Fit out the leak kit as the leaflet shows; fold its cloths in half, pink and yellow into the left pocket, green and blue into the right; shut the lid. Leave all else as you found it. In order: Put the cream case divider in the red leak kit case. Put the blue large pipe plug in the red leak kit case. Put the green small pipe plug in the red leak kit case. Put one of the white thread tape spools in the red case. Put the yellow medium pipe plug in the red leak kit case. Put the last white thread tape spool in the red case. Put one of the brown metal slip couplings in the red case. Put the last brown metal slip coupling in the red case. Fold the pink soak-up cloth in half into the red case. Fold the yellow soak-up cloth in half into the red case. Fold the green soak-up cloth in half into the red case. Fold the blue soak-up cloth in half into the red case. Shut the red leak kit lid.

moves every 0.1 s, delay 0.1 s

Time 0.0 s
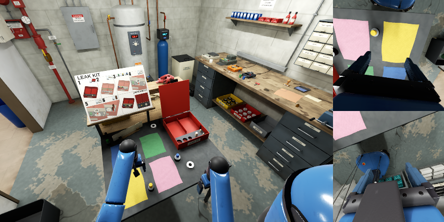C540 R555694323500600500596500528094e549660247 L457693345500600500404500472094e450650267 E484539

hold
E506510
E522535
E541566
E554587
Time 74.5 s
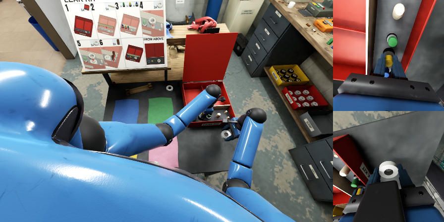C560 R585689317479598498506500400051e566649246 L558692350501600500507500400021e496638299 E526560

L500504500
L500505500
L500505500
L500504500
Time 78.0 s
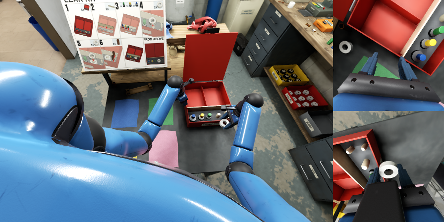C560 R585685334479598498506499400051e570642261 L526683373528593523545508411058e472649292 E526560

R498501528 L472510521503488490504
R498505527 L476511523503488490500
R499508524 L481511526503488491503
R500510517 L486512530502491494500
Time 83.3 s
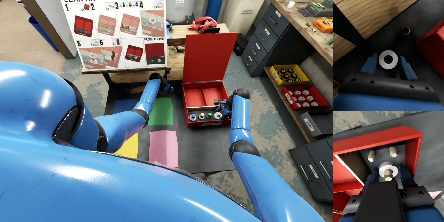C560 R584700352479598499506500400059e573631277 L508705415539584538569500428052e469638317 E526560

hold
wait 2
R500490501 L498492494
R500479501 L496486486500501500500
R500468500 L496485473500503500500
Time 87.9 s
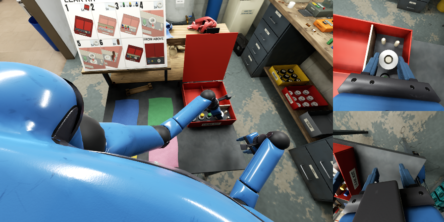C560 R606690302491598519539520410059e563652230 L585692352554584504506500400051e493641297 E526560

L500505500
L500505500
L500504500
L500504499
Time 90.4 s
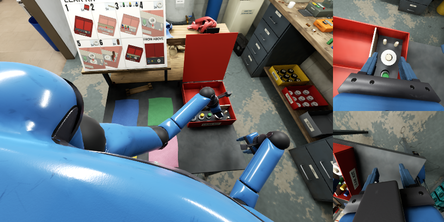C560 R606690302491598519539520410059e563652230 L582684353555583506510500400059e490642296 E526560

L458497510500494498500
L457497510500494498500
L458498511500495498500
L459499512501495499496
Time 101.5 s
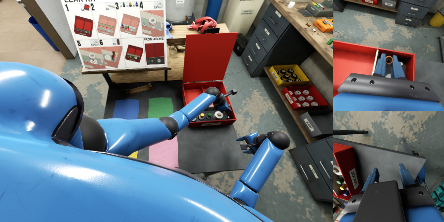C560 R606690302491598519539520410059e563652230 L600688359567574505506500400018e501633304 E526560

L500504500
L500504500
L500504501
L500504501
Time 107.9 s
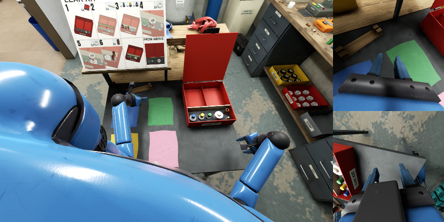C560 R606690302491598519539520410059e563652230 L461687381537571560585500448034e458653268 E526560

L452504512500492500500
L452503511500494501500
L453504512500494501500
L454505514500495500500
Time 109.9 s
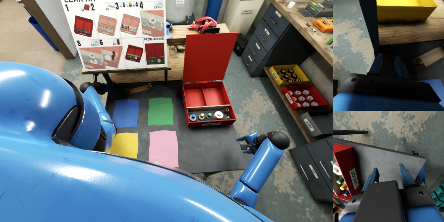C560 R606690302491598518539520410059e563652230 L401693411517570569597500476034e434642304 E526560

L502502504500498500500
L502502504500497500500
L501502504500497500500
L501503505500498500500
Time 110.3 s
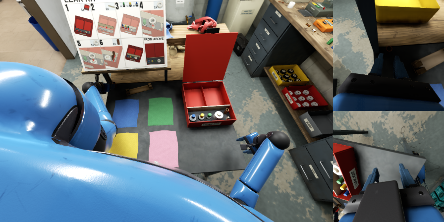C560 R606690302491598519539520410059e563652230 L402694413514570570598500480030e435642305 E526560

L501502505500498500500
L501502504500497500500
L501502505500497500500
L501502505500498500500
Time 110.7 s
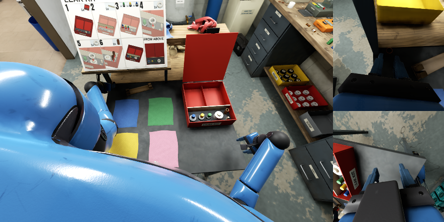C560 R606690302491598518539520410059e563652230 L402695415512570570599500483030e435641306 E526560

L500502505500498500500
L500502504500498500500
L501502504500498500500
L501503505
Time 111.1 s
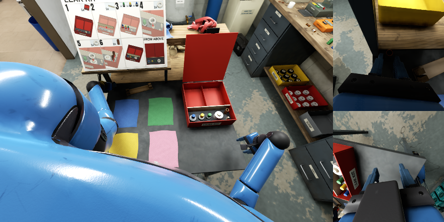C560 R606690302491598519539520410059e563652230 L403696418510571570599500486030e435640308 E526560

L501503505
L500503504
L500503504500499500500
L501502505
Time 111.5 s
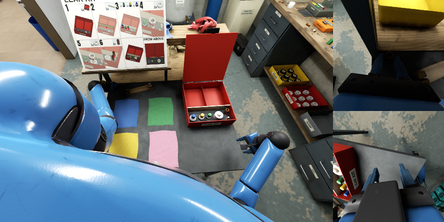C560 R606690302491598519539520410059e563652230 L403698420509571570599500487030e435639310 E526560

L501502505500499500500
L500502504
L500503504
L501502505
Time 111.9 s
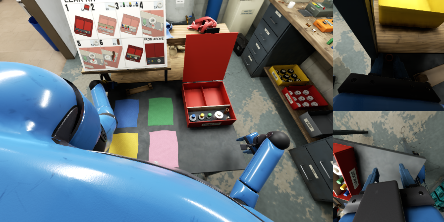C560 R606690302491598519539520410059e563652230 L403699422508571570599500489030e435638312 E526560

L501502505
hold
hold
hold
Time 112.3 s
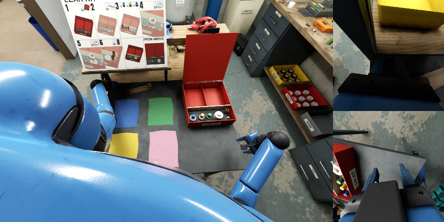C560 R606690302491598518539520410059e563652230 L403700424508571570599500489030e434636314 E526560

L500499500500500500479
hold
hold
hold
hold
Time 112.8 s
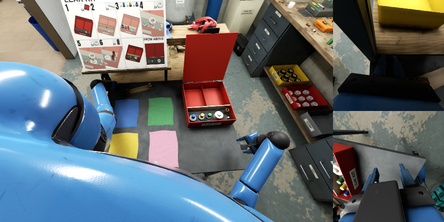C560 R606690302491598519539520410059e563652230 L404700424508570570599500489018e434636314 E526560

hold
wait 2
L499491495
L499482487
L502479475500502500500
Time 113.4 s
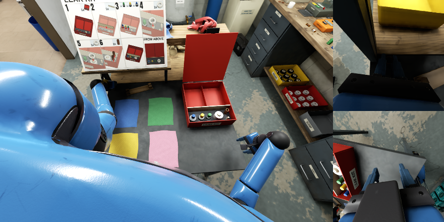C561 R606690302491598518539520410059e563652230 L403698423508571570599500489018e434637312 E526560

L505480465500505500500
L510485460500507500500
L516489460500509500500
L525493464500510499500
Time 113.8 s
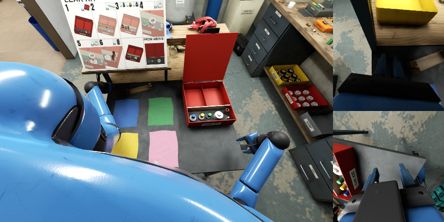C560 R606690302491598518539520410059e563652230 L405690409511571570599501483018e439645299 E526560

L533495469500510499500
L539497474500509500500
L542498477500509500500
L544499479500509499500
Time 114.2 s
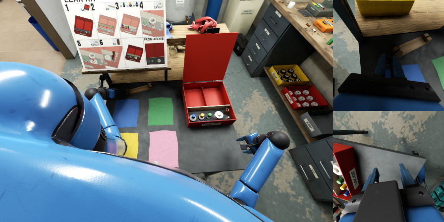C560 R606690302491598518539520410059e563652230 L419688395521571567595500470018e447650286 E526560

L544499481500509499500
L544498482500509500500
L544496483500508500500
L543494483500509499500
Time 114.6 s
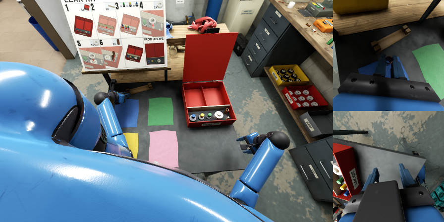C560 R606690302491598518539520410059e563652230 L438687386530571564591500458018e454653276 E526560

L543493484500510499500
L544493484500510500500
L545493485500509500500
L545493486500509499500
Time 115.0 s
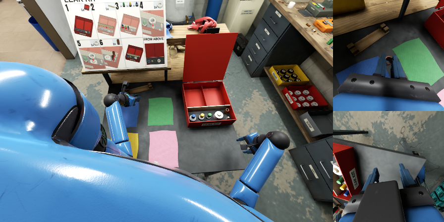C560 R606690302491598518539520410059e563652230 L457684379538571559584500445018e458653268 E526560

L544493487500510499500
L543492487500510499500
L543492486500510499500
L543492486500509500500
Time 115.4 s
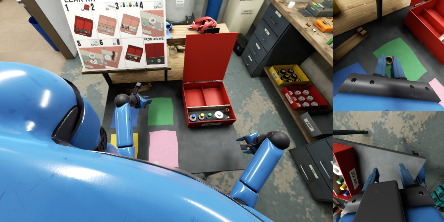C560 R606690302491598518539520410059e563652230 L477681373546571553575500434018e458653263 E526560

L544492487500509500500
L545492487500510499500
L545491487500510499500
L545492487500509499500
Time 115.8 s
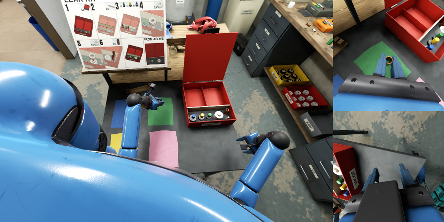C560 R606690302491598518539520410059e563652230 L497678367553571546565500424018e458653262 E526560

L544493488500509500500
L544493488500510500500
L544494488500511499500
L545495488500511499500
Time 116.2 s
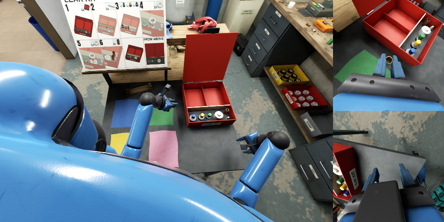C560 R606690302491598518539520410059e563652230 L517675361559571538554500416018e458653265 E526560

L545495488500511499500
L545496488500511500500
L545496490500511500500
L546495491500511499500
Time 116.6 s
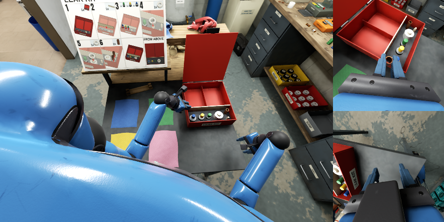C560 R606690302491598518539520410059e563652230 L536673355565571528539500408018e461653272 E526560

L546495492500511499500
L546497493500511500500
L546499495500510500500
L545502496500508500500
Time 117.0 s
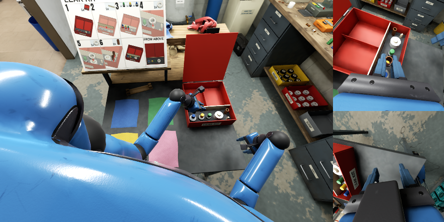C560 R606690302491598518539520410059e563652230 L557671351569571516523500403018e469651281 E526560

L544505496500507500500
L543509497500506499500
L543511498500506499500
L542515499500505500500
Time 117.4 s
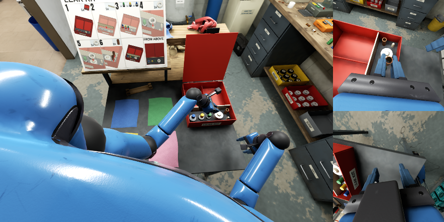C560 R606690302491598518539520410059e563652230 L577674349570571508512500401018e480648289 E526560

L538518500500503500500
L528517500
L518513500
L508507500501500500500
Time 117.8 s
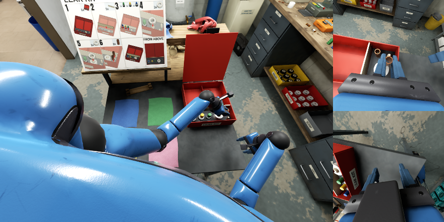C560 R606690302491598518539520410059e563652230 L593681349571571504506499400018e490643294 E526560

hold
hold
hold
L500500500
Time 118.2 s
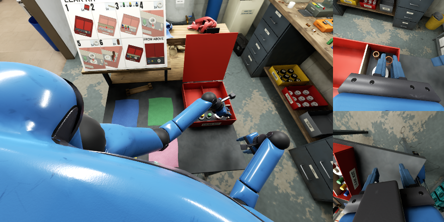C560 R606690302491598519539520410059e563652230 L595683349571571505506500400018e492642295 E526560

L503501500500501500500
L505501500500502500500
L505501499500503500500
L505501499500503500500
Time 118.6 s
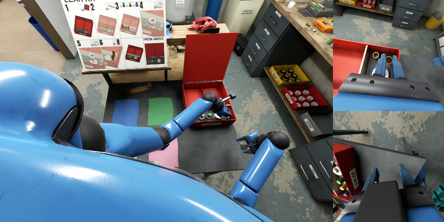C560 R606690302491598519539520410059e563652230 L596683349571571504505500400018e493641296 E526560

L505501499500502500500
L505501499500503500500
L504502498500503500500
L504502499500503500500
